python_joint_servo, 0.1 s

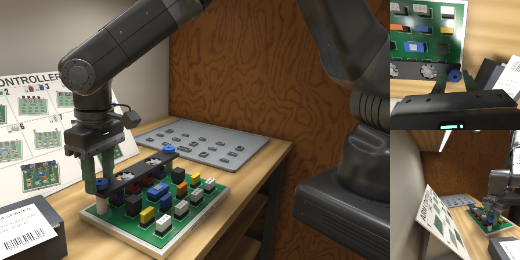R joints -60 52 75 0 53 -147, 397 461 90, 0 0 -100, -46 89 0, 39. Torso joints 486. Base. Camera -105 638 375, 73 -61 -32, -63 -78 4
arm.servo_j([-1.052, 0.906, 1.308, 0.006, 0.927, -2.573])
arm.gripper.move(0.039)
torso.move(0.486)
base.move(0.000, 0.000, 0.000)

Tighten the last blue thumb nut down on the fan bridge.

arm.servo_j([-1.052, 0.906, 1.308, 0.006, 0.928, -2.573])
arm.gripper.move(0.000)
